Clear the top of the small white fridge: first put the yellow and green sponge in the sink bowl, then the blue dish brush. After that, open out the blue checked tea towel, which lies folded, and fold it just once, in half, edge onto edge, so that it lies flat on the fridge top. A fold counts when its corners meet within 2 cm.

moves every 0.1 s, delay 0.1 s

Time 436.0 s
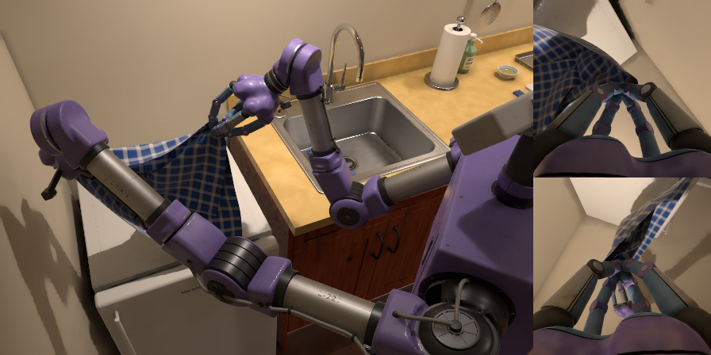C544 R470673474426567499487484402000t500491679i508501680m496508680r484502679 L391673443473578556413504452000t500509679i509499681m498491680r486497679

R511463502515495508500 L507463498503505503500
R511462501515495508500 L507461498503505504500
R511461502515495508500 L507460498503506504500
R511460502516496508500 L508459499504506503500
R510459500516496507500 L508459499504505503500
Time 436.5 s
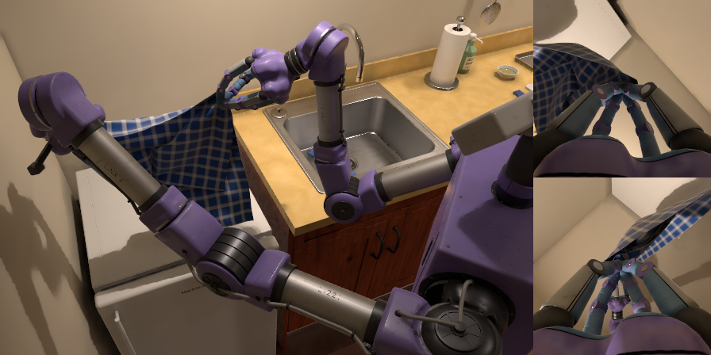C544 R476652475416554508498511401000t500491679i508501680m496508680r484502679 L395652443473573563408500460000t500509679i509499681m498491680r486497680

R509458499515497506500 L508459499504505503500
R509458500515497506500 L509458500505505504500
R508459500514498506500 L508458498505505504500
R507458499514499505500 L507458498505504503500
R507458499514499504500 L506458498505503503500
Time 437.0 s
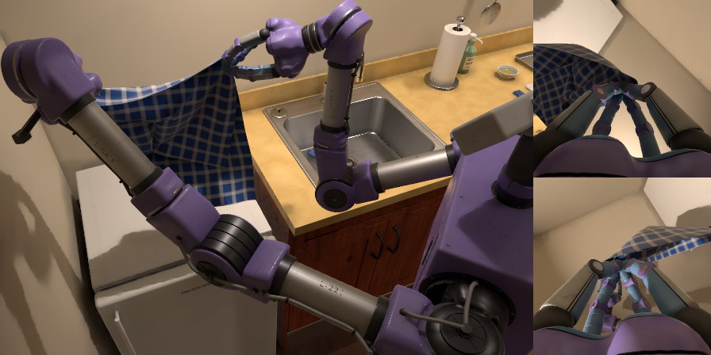C544 R481630475410541516501538408000t500491679i508501680m496508680r484502680 L400630442475566571405497469000t500509679i509499681m498491680r486497680

R506458498514499504500 L506459497505503504500i467501476
R506459498513500503500 L505459497505503504500
R506461497512500503500 L504461497505502504500
R505469498510500502500 L504469497505502503500
R503478499507501502500 L504478499
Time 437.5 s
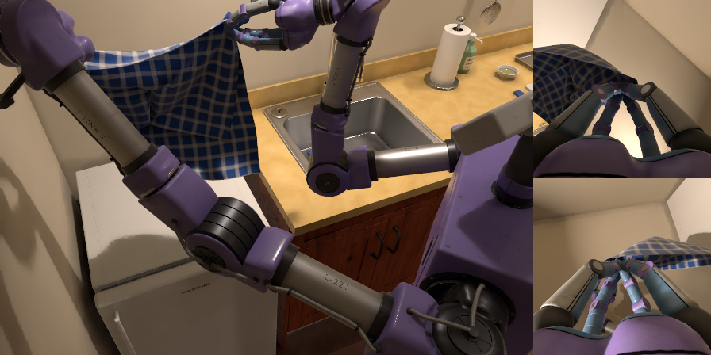C544 R483607475408531524500560420000t500491679i508501680m496508680r484501680 L403607441475558577404493474000t500509679i509499681m498491680r486497680

R501488499 L501489499502501501500
R501496499501500501500 L500496500501500501500
L499501500
hold
hold
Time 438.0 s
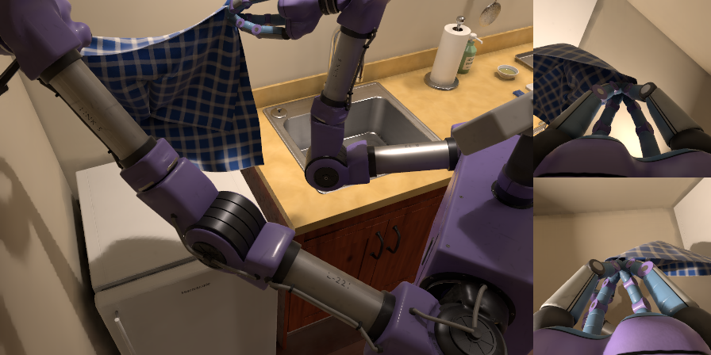C544 R484601474408528526498565424000t500491679i508501680m496508680r484501680 L404602441475555579404492475000t500509679i509499681m498491680r486497680

hold
hold
hold
hold
hold
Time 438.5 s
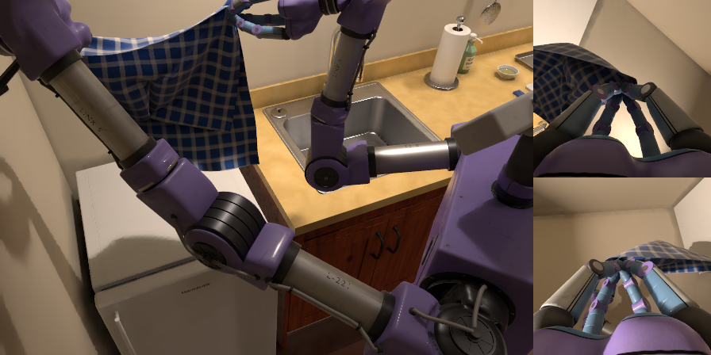C544 R484601474408528526498565424000t500491679i508501680m496508680r484501680 L404602441475555580404492475000t500509679i509499681m498491680r486497680

hold
hold
hold
hold
hold
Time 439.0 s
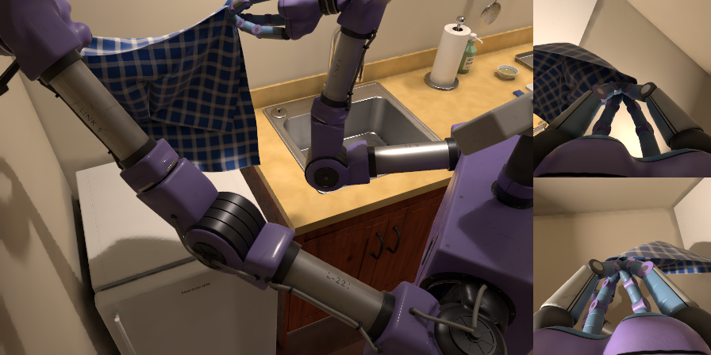C544 R484601474408528526498565424000t500491679i508501680m496508680r484501680 L404602441475555580404492475000t500509679i509499681m498491680r486497680

hold
hold
hold
hold
hold
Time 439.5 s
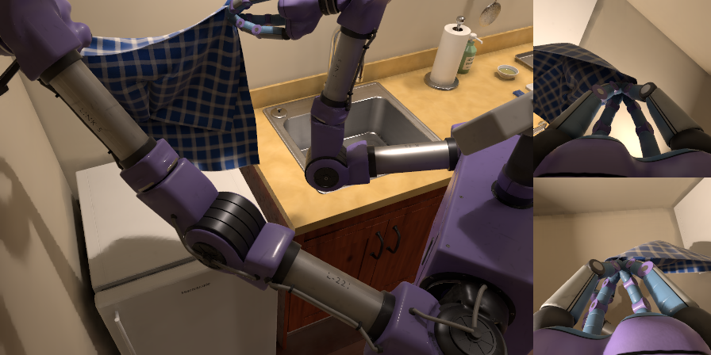C544 R484601474408528526498565424000t500491679i508501680m496508680r484501680 L404602441475555580404492475000t500509679i509499681m498491680r486497680

R503509502498500501500 L503500502500501500500
R505519505495500502500 L505499505500502500500
R507529507493499503500 L508499508501504500500
R508537508491499503500 L510499510501505500500
R508541508490499502500 L511500510501505500500
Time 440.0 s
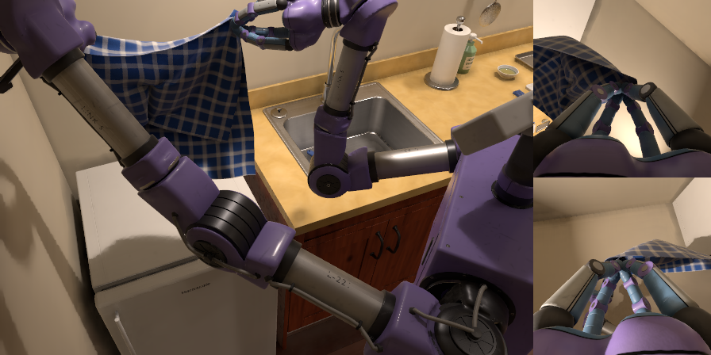C544 R487611476407527523497558419000t500491679i508501680m496508680r484501680 L406601443478554581403492478000t500509679i509499681m498491680r486497680

R506543508489499501500 L511499511502505500500
R502543507489499501500 L511499511502505499500
R499544506488498500500 L511499511501505499500
R496543506488497500500 L512499511501505499500
R494543506488497499500 L513499512502505499500
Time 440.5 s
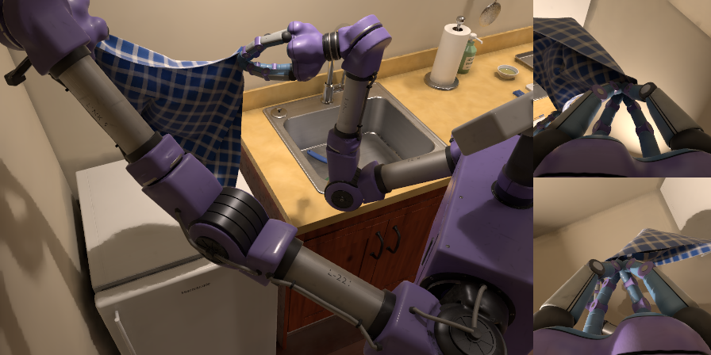C544 R488634480405528516497540409000t500491679i508501680m496508680r484502680 L413601449486553584401494487000t500509679i509499681m498491680r486497680

R492543504487497499500 L512500512502505499500
R490543503487497500500 L512499512501505500500
R488542503487497500500 L513499513501505500500
R485541502487497500500 L514498512502505499500
R481540500487496501500 L513499512502505499500
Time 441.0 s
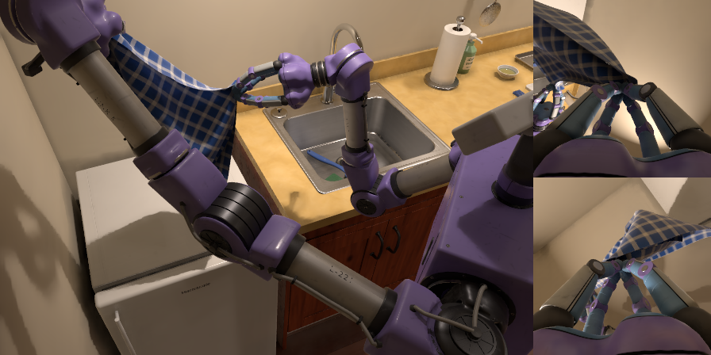C544 R483656481405531505501518402000t500491679i509501680m496508680r484502680 L420600456494550586400495496000t500509679i509499681m498491680r486497680

R478539500486496501500 L514499513501505499500
R475537499487496502500 L515499514501505499500
R472534498487496502500 L515499514502505499500
R469532496487496502500 L514499514502504499500
R467529496488496502500 L515499515501504498500
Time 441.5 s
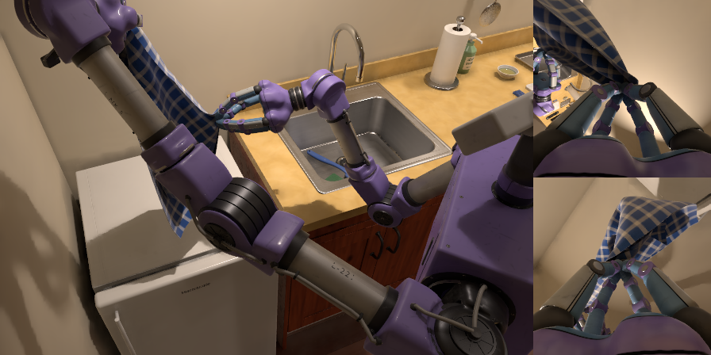C544 R470676480405529490508493401000t500491679i509501680m496508680r484502680 L428600463502548588400496504000t500509679i509499681m498491680r486497680

R466524495489496503500 L515498514501504498500
R466519494489496503500 L514498513502504499500
R470514495491497502500 L512499511501503499500
R478509496494498501500 L509500509501503500500
R488504497 L505499504
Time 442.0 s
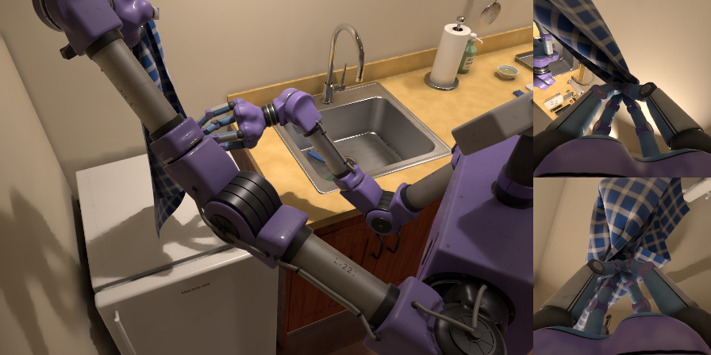C544 R453687477405522479515474405000t500491679i509501680m497508680r484502680 L436599471509546588401498511000t500509679i509499681m498491680r486497680

hold
hold
hold
hold
hold
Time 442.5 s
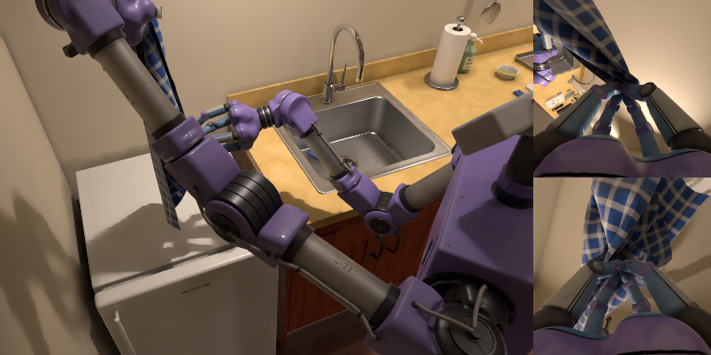C544 R451687477405522479516474405000t500491679i509501680m497508680r484502680 L436599471510546588401498512000t500509679i509499681m498491680r486497680

L500500500
hold
hold
hold
hold
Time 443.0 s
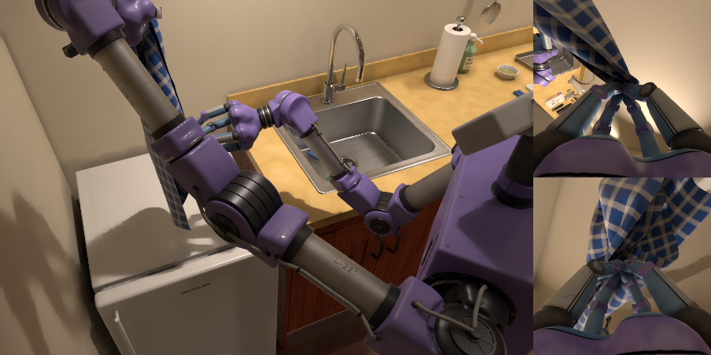C544 R451687477405522479516474405000t500491679i509501680m497508680r484502680 L436599471510546588401498512000t500509679i509499681m498491680r486497680

hold
Rt500521487i470499478m503470478r530498480
Rt500506493i486499488m503487487r515498488
Rt500482499i520499501m503519500r489498497
Rt500469501i528498499m503528499r473498500
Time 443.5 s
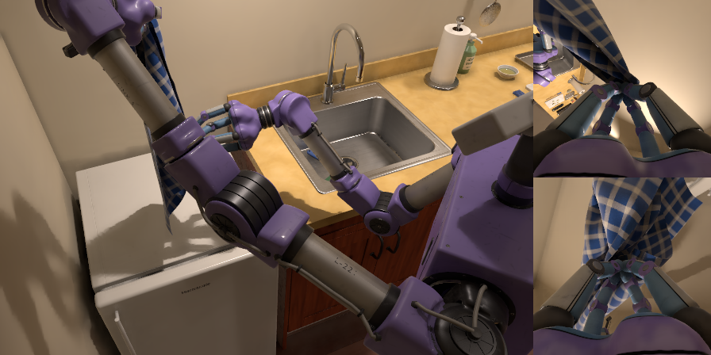C544 R451687477405522479516474405002t500488677i511501678m497509677r483501677 L436599471510546588401498512000t500509679i509499681m498491680r486497680

Rt500470502i533499501m503535503r469499502
Rt500479500i524500500m501526501r478500502
Rt500491499
Rt500496500r498500500
Rm500502500
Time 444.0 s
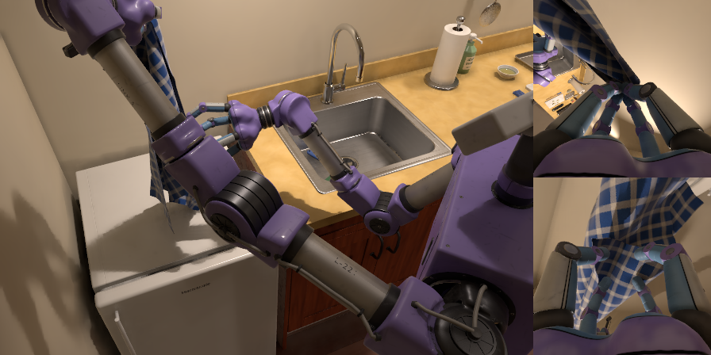C544 R451687477405522479516474405069t500456678i544500678m500544679r455500678 L436599471510546588401498512000t500509679i509499681m498491680r486497680

hold
hold
hold
hold
hold
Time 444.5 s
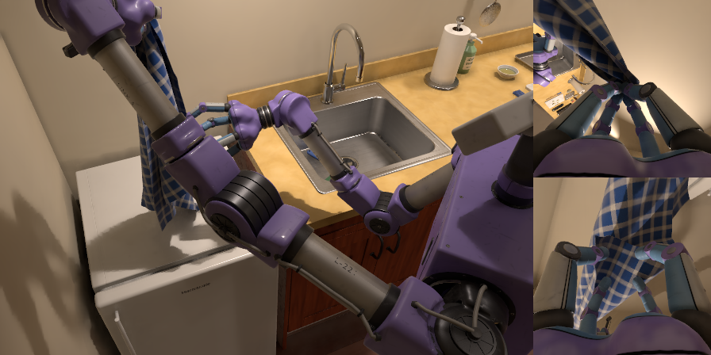C544 R451687477405522479516474405070t500455679i545500678m500545679r455500679 L436599471510546588401498512000t500509679i509499681m498491680r486497680

hold
R502499501
R505499501
R508499502
R509498502
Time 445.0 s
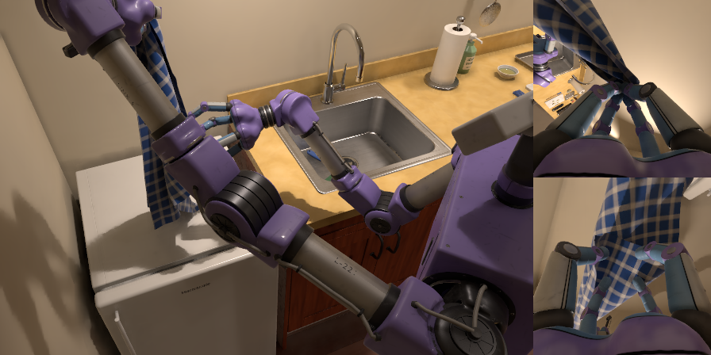C544 R453687477405522479515474405070t500455679i545500678m500545679r455500679 L436599471510546588401498512000t500509679i509499681m498491680r486497680

R510497502
R512497503
R513497503
R512497503
R511498502
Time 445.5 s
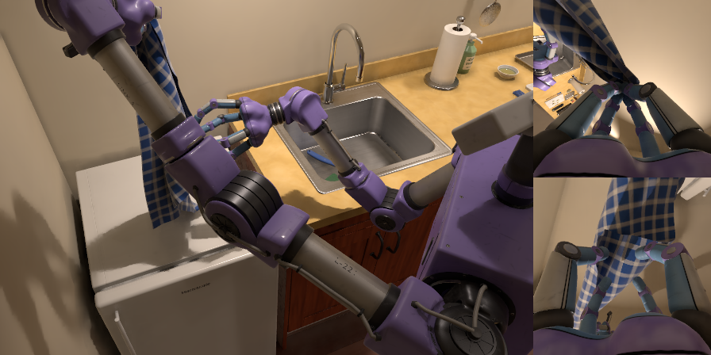C544 R459685479405522479515474405070t500455679i545500678m500545679r455500679 L436599471510546588401498512000t500509679i509499681m498491680r486497680

R509498502
R505498501
hold
hold
hold
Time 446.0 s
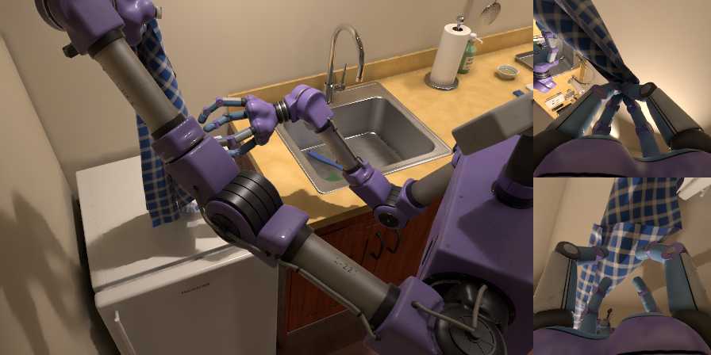C544 R462685479405522479515474405070t500455679i545500678m500545679r455500679 L436599471510546588401498512000t500509679i509499681m498491680r486497680

hold
hold
hold
hold
hold
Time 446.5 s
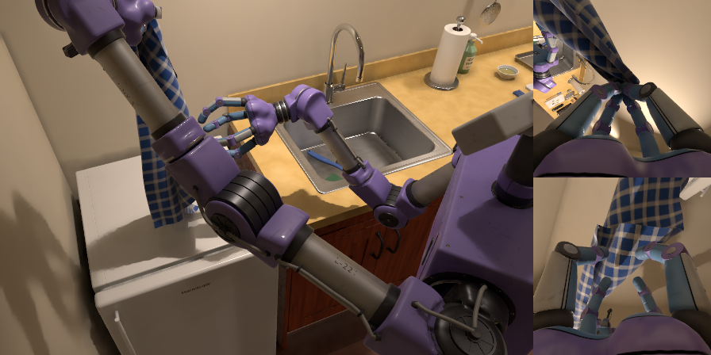C544 R462685479405522479516474405070t500455679i545500678m500545679r455500679 L436599471510546588401498512000t500509679i509499681m498491680r486497680

hold
hold
hold
hold
hold
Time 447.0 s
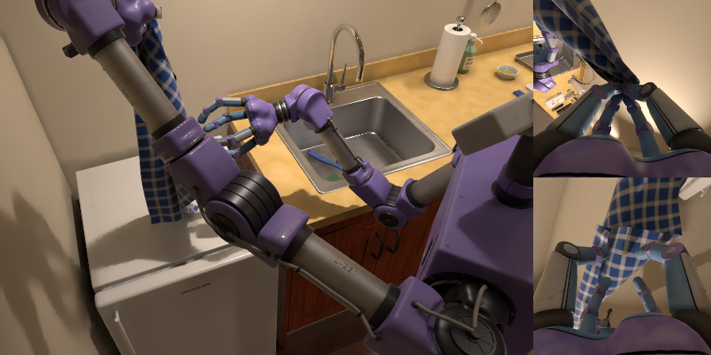C544 R462685479405522479516474405070t500455679i545500678m500545679r455500679 L436599471510546588401498512000t500509679i509499681m498491680r486497680

hold
hold
hold
hold
hold
